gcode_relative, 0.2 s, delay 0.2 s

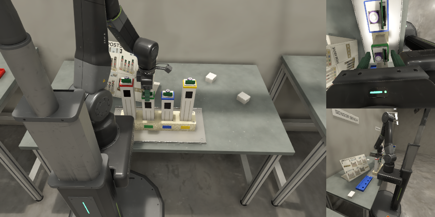R 261 -185 216, 0 1 -100, -100 1 0, 60. Base. Camera -521 -247 926, 70 -1 -72, 1 -100 2

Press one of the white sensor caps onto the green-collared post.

G91 G1 X1.4 Y-2.2 Z20.4 A0.0 B0.0 C-0.5 S59.7
